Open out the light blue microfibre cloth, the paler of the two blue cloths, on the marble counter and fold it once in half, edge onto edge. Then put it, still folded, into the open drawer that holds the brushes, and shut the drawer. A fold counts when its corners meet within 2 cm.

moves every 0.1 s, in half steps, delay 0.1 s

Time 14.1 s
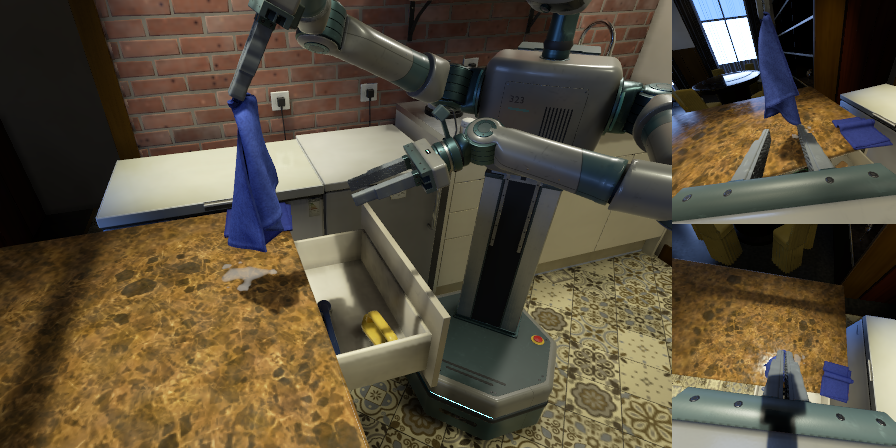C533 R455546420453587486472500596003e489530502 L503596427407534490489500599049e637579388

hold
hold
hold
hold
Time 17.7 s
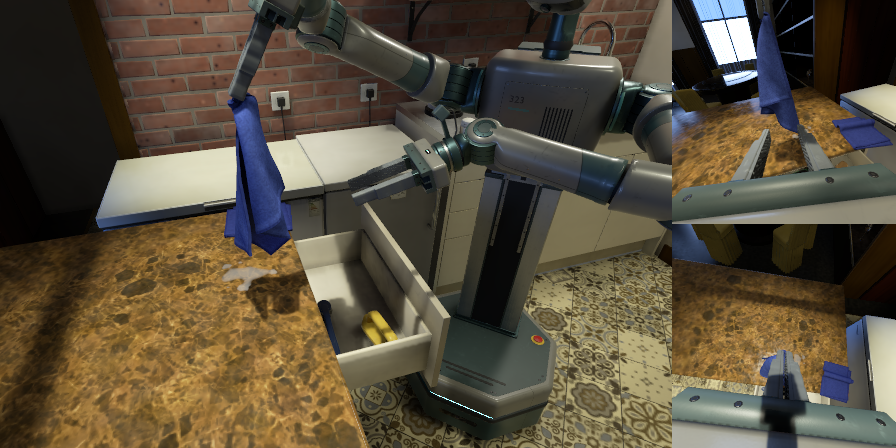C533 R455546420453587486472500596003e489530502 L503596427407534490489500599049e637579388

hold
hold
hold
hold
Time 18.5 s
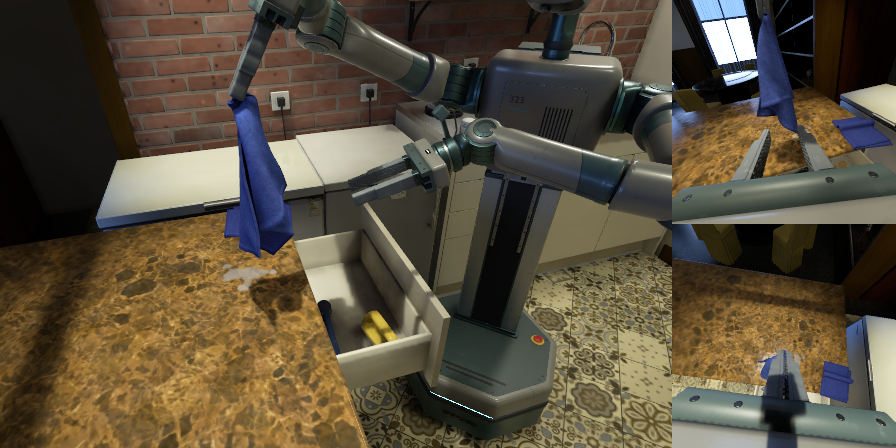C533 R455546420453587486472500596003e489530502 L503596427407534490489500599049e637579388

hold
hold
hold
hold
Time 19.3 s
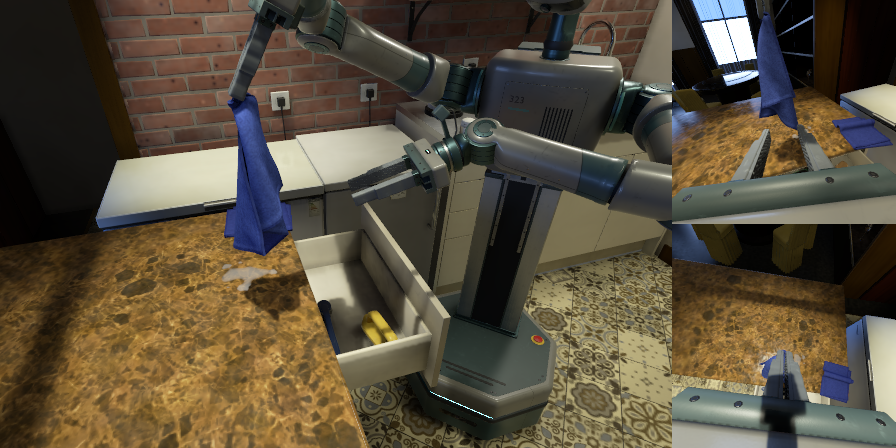C533 R455546420453587486472500596003e489530502 L503596427407534490489500599049e637579388

hold
hold
hold
hold
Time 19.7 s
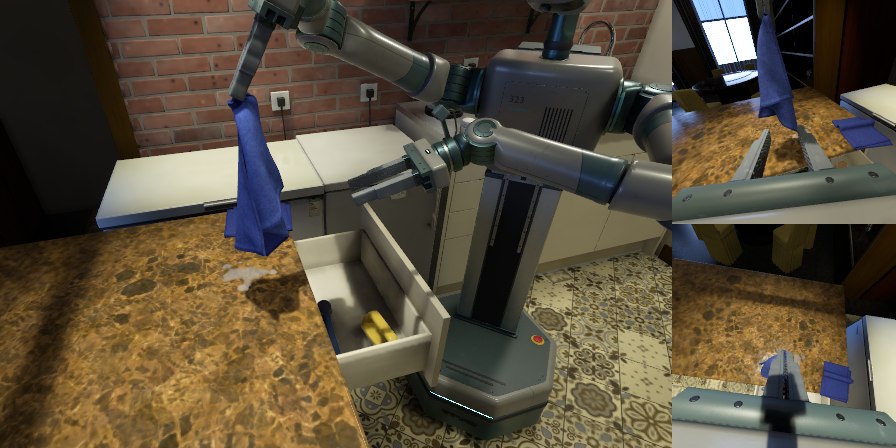C533 R455546420453587486472500596003e489530502 L503596427407534490489500599049e637579388

hold
hold
hold
hold
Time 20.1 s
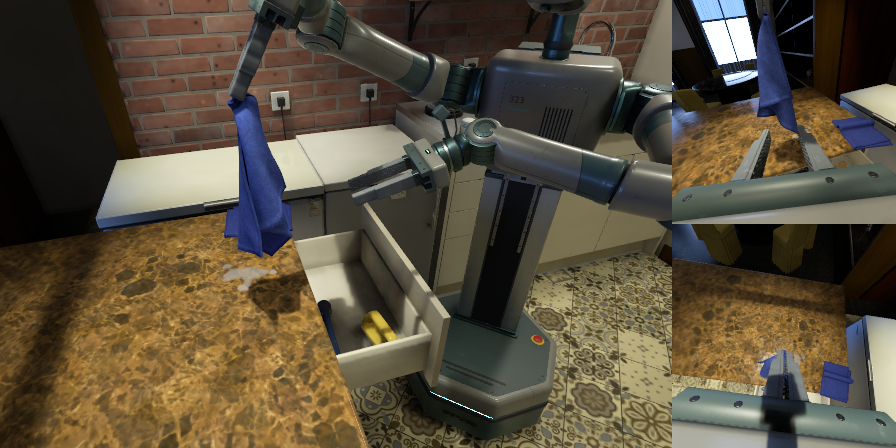C533 R455546420453587486472500596003e489530502 L503596427407534490489500599049e637579388

hold
hold
hold
hold
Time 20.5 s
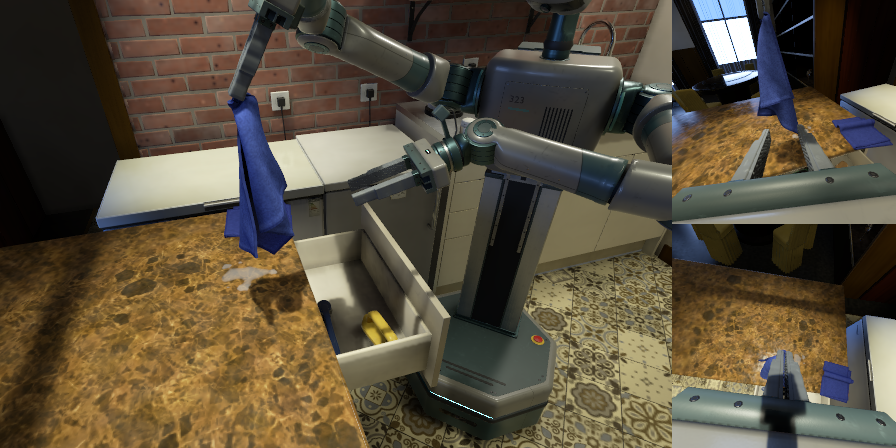C533 R455546420453587486472500596003e489530502 L503596427407534490489500599049e637579388

hold
hold
hold
hold
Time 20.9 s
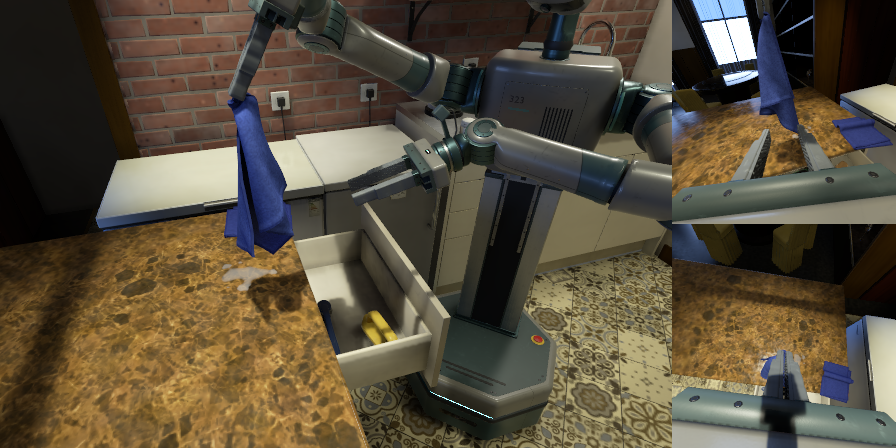C533 R455546420453587486472500596003e489530502 L503596427407534490489500599049e637579388

hold
hold
hold
hold
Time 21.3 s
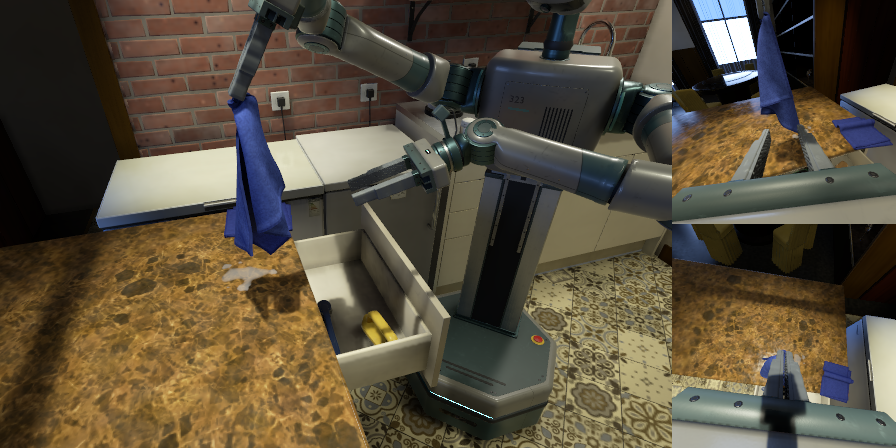C533 R455546420453587486472500596003e489530502 L503596427407534490489500599049e637579388

hold
hold
hold
hold
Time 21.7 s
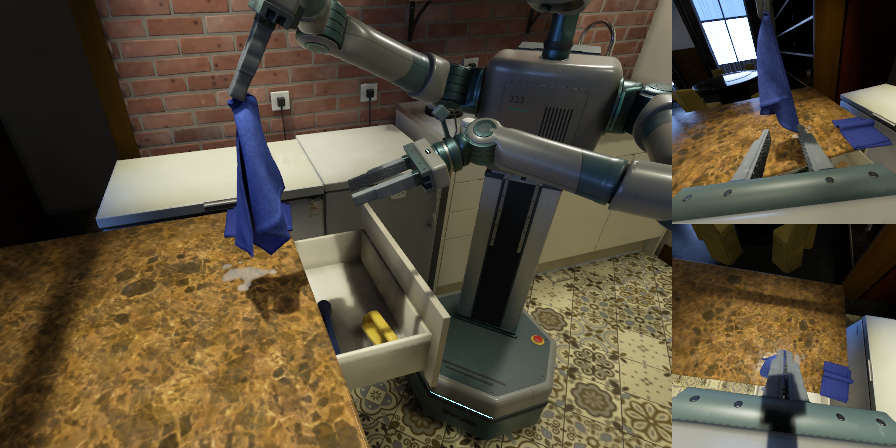C533 R455546420453587486472500596003e489530502 L503596427407534490489500599049e637579388

hold
hold
hold
hold
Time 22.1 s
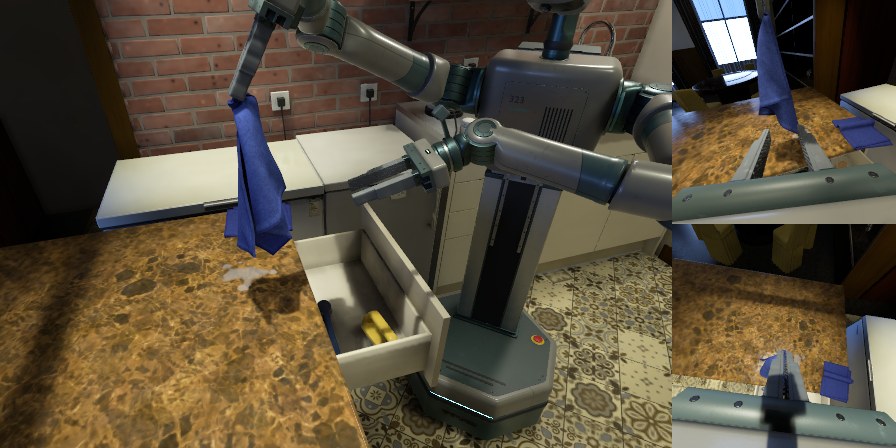C533 R455546420453587486472500596003e489530502 L503596427407534490489500599049e637579388

hold
hold
hold
hold
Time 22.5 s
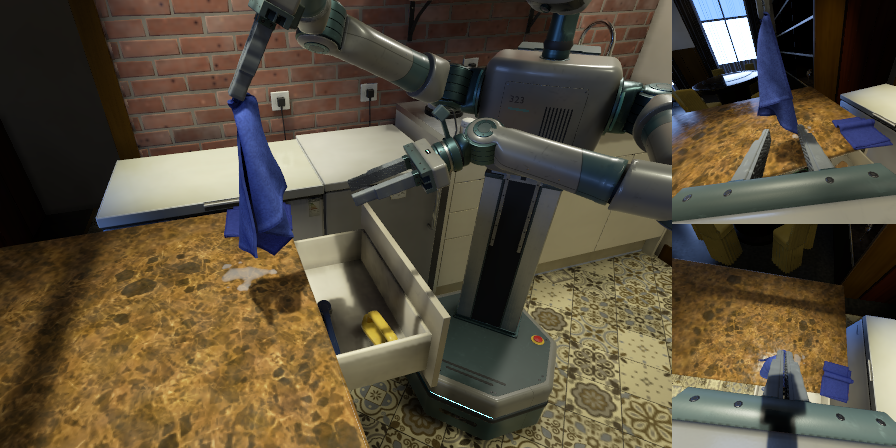C533 R455546420453587486472500596003e489530502 L503596427407534490489500599049e637579388

hold
hold
hold
hold
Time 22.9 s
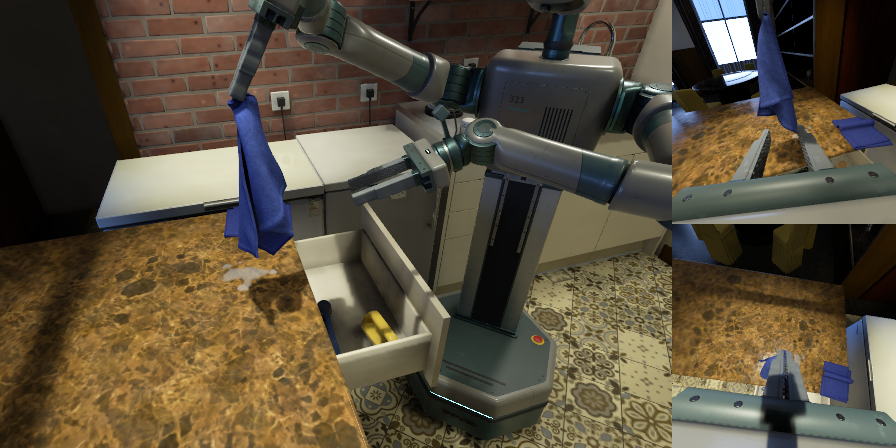C533 R455546420453587486472500596003e489530502 L503596427407534490489500599049e637579388

hold
hold
hold
hold
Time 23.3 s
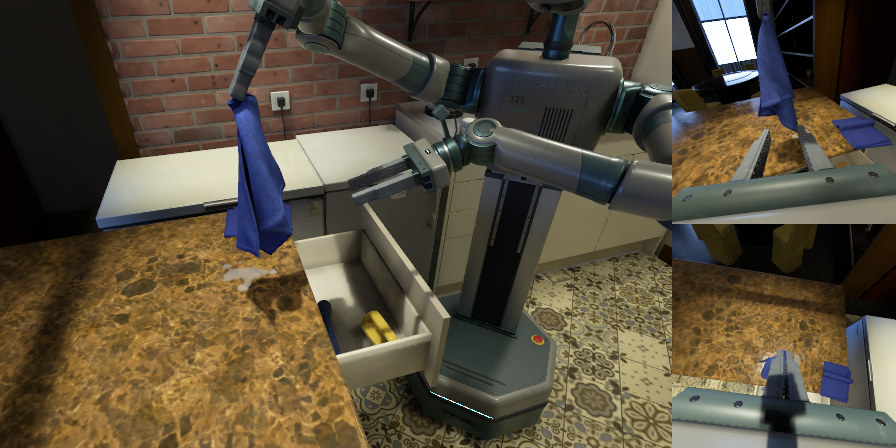C533 R455546420453587486472500596003e489530502 L503596427407534490489500599049e637579388

hold
hold
hold
hold
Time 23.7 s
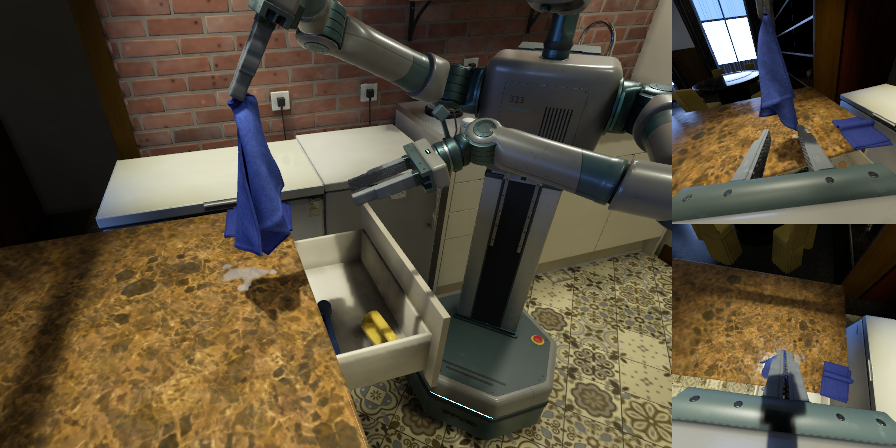C533 R455546420453587486472500596003e489530502 L503596427407534490489500599049e637579388

hold
hold
R507498503500506500500 L502498501499500502500
R508500508498514499500e508492492 L501500498500502504500
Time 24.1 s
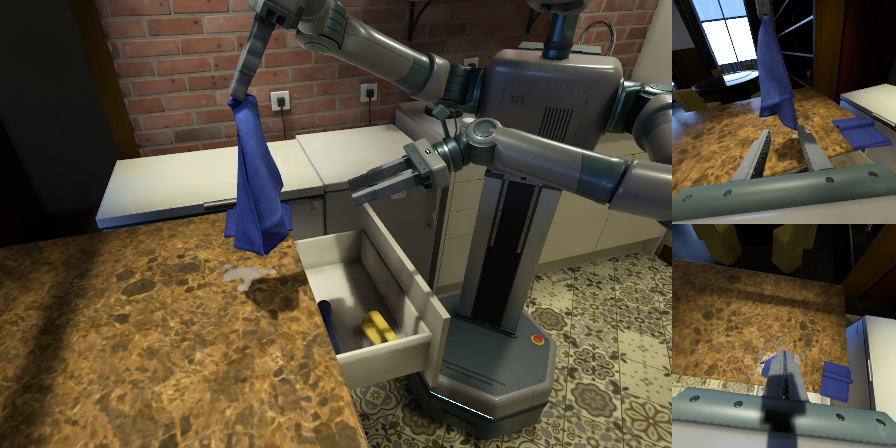C533 R455546420453587487472500596003e490530502 L503596427407534490489500599049e637579388

R512504512498526499500e512484492
R512504516496536500500e516476494 L502500496499504506500
R515506520496542500500e519474491 L502500496499504506500
R514506522496546500500e523472488 L501502494500504509500
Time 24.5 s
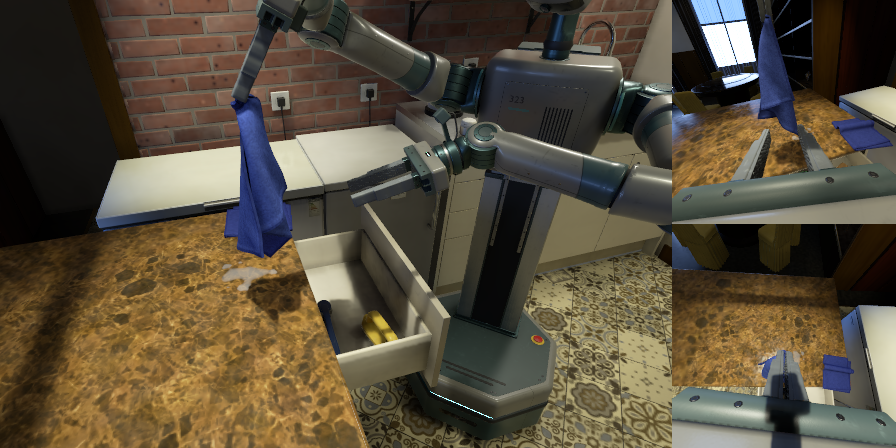C533 R456548422452587493489502599003e491527502 L502597427405531491491500600049e638582388

R514508522496546500500e523472484 L499502493500504511500
R514506522496548500500e525472483 L497502492501506513500
R516508523496548500500e525474483 L497502492501508513500
R517506521496548500500e528474482 L497504492501508513500
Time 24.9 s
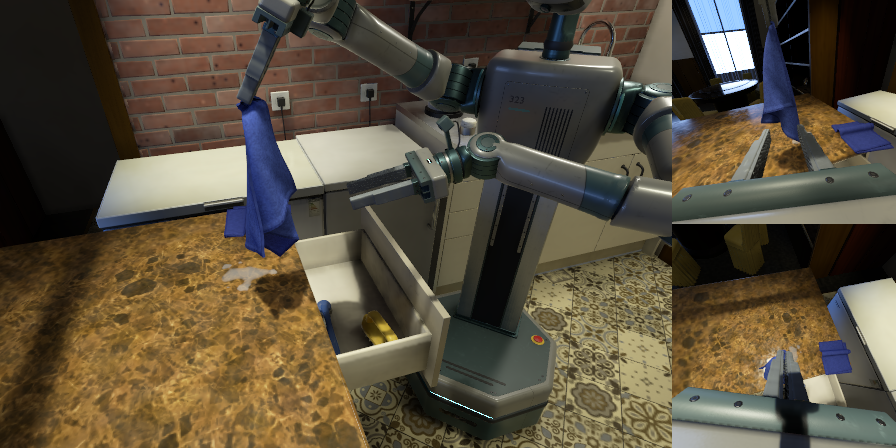C533 R458549425451587504516504599003e495522501 L502598426403526495494499600049e640587387

R517508521496546500500e527476479 L498504490500508515500
R517506521496546500500e529476478 L498506490498506514500e515562505
R517508521496546500500e528478477 L498504490498506514500e515568507
R517506521496546500500e530480476 L500504491500508515500e515568511
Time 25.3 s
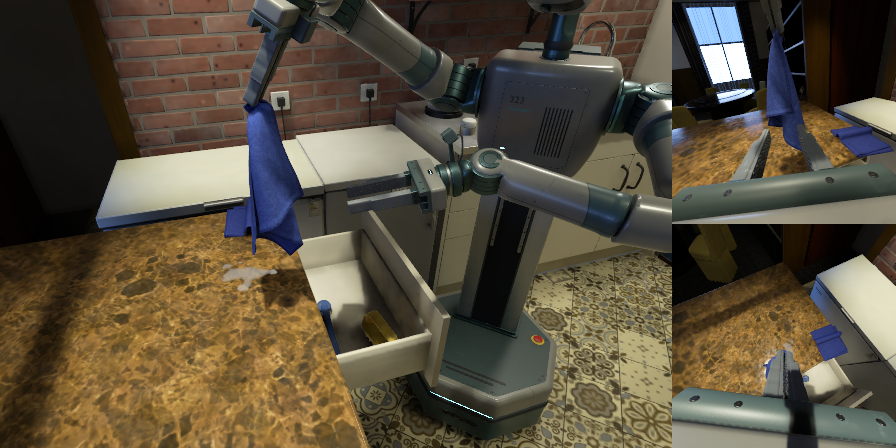C533 R460551428454587514540507591003e499518500 L501599424402518498498499600049e642596388

R517506521496548500500e528482475 L500504491500508515500e515566511
R519508522496548500500e523490473 L500504491500508515500e514566513
R520508520496548500500e519498473 L499502493500508515500e511564516
R520508520496546500500e514504473 L498504490500506515500e508562517
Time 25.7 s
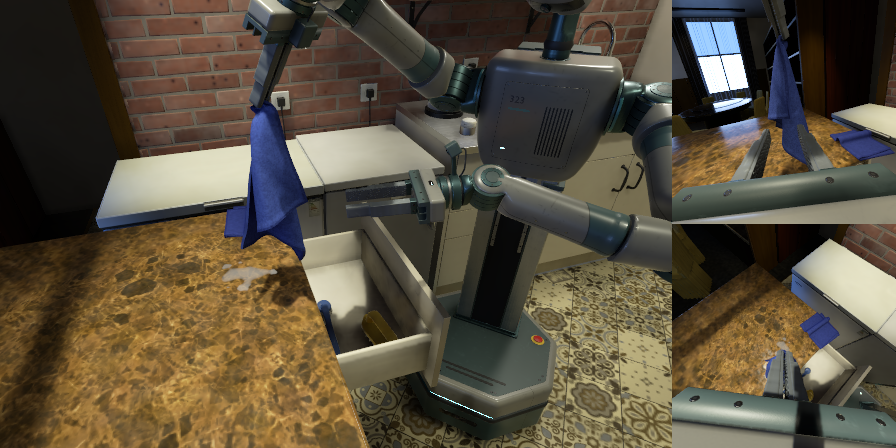C533 R462553431459588524563509577003e502515497 L500600422401510503503499600049e645606389

R518508519496546500500e517502472 L498504490501506513500e508558517
R518508519496548500500e520498474 L500504491501506513500e508554517
R520506520496548500500e524492476 L499502493499506513500e506546516
R521506521496548500500e523492477 L501502494499506513500
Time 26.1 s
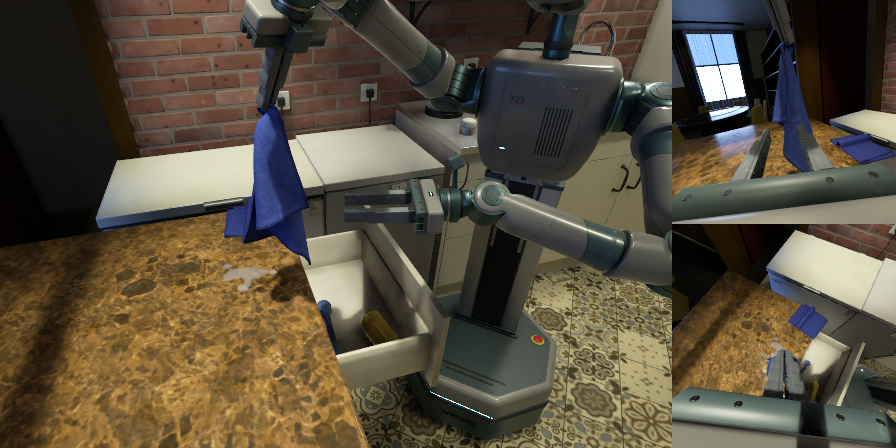C533 R465555434466589531581511558003e505514495 L499601421400503507506499600049e646614392

R521508521496546500500e522492479 L502502496e503534512
R520508518496546500500e521494479 L502502496500504509500e500528509
R518506514496538500500e518496480 L501500498e500526511
R515504511496530500500e514500482 L502500496501504507500e500520509
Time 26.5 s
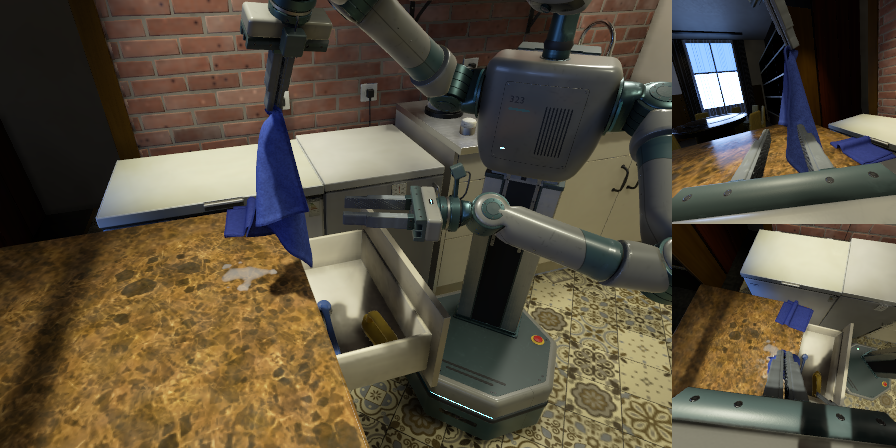C533 R467556436474589536592512538003e507512493 L499601420400499509509500600049e647618393

R509502509498518499500e508502486 L502498496500502504500
R506500505e506506487
R505498502500504500500
hold
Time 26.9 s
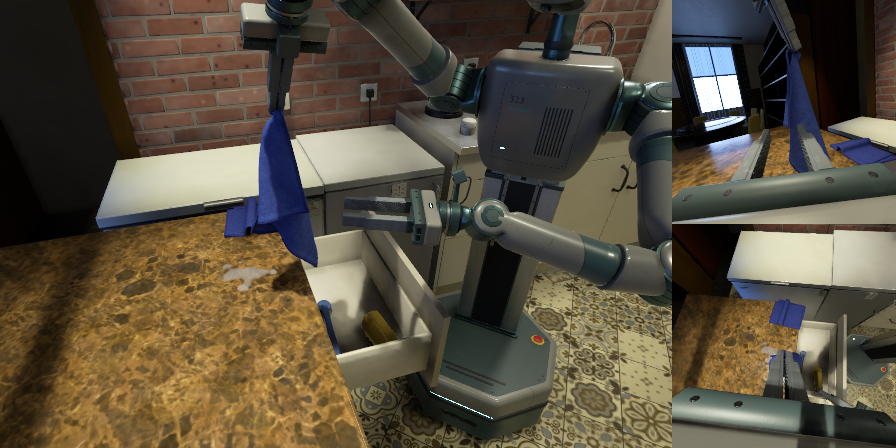C533 R468557437478590538595512528003e509511493 L499601419401497510510500599049e647621394

L504498502
hold
hold
hold
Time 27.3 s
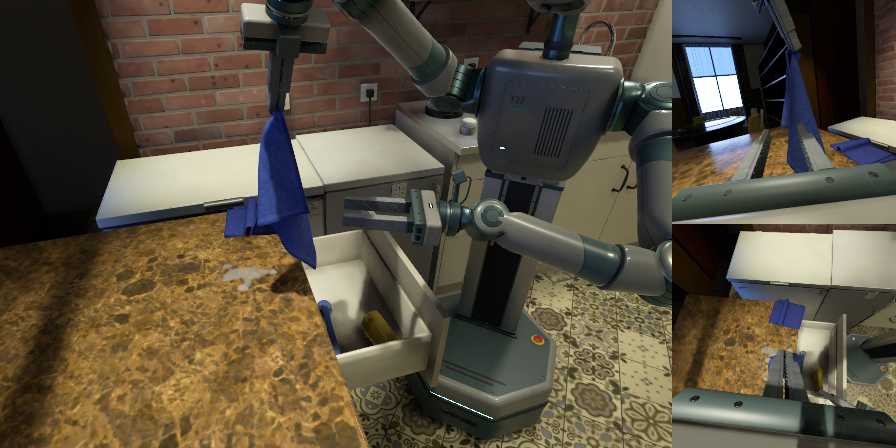C533 R468557437478590538595512528003e509511492 L499601419401496510510500600049e647621394

hold
R505500504
hold
hold
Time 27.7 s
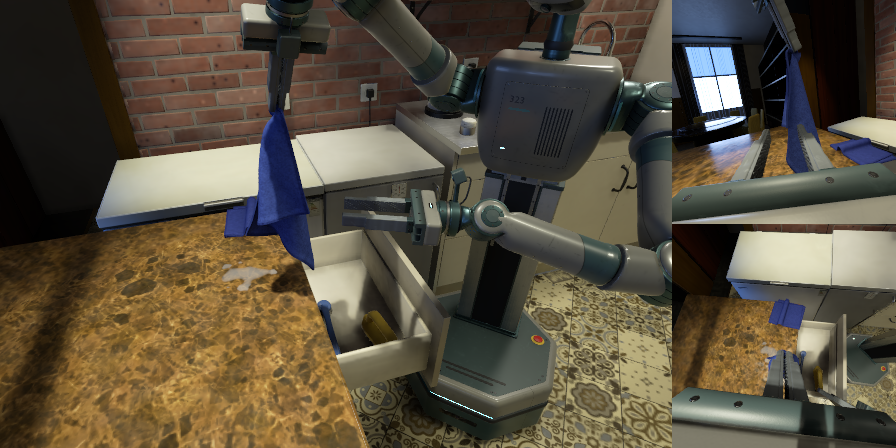C533 R468557437478590538595512528003e508511493 L499601419401496510510500600049e647621394

R504498502
hold
hold
hold
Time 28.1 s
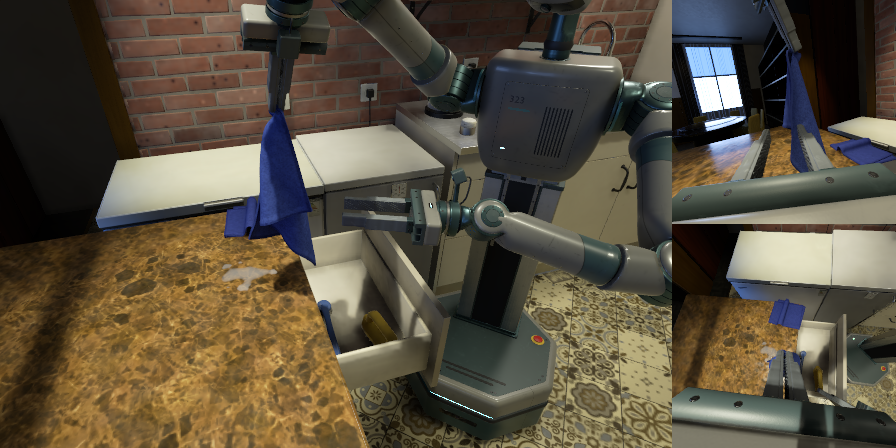C533 R468557437478590538595512528003e508511493 L499601419401496510510500600049e647621394

hold
hold
hold
hold
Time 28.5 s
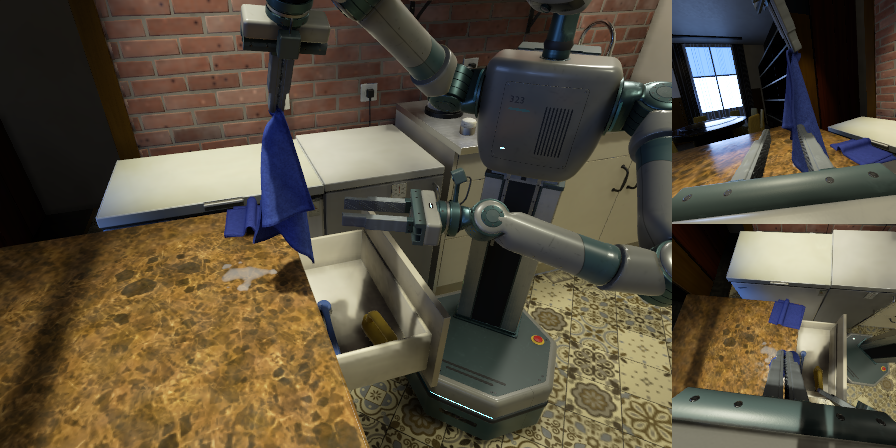C533 R468557437478590538595512528003e508511493 L499601419401497510510500600049e647621394

hold
hold
hold
hold
